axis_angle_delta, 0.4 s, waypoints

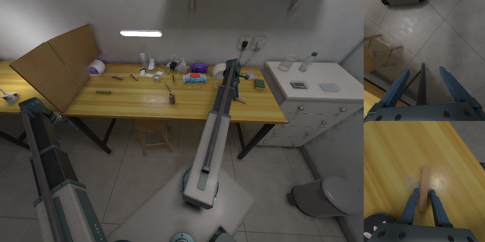R 280 -817 754, -41 -7 -91, -17 99 0, 30. L 794 171 733, 0 0 -100, 0 100 0, 80. Camera 16 -51 1425, 44 -40 -80, -67 -74 0

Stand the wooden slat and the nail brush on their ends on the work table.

right position: 0.0 0.0 0.1; rotation: 0.26 -0.61 -0.75 0.5; gripper: 2.3
left position: 0.0 0.0 0.0
